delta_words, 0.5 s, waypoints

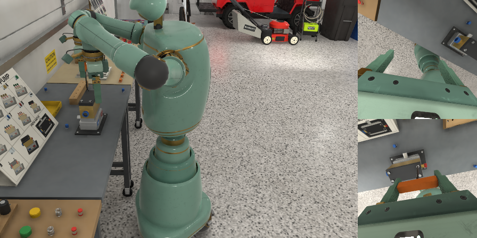R -390 478 1258, -1 100 0, -4 0 100, 79. L -268 445 968, 0 100 0, -30 0 95, 110. Base. Camera 1567, 2 49 87, 100 -4 0

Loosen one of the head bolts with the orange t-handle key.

R left 2 up 3 tipright 1 close 10 L right 0 B500500500
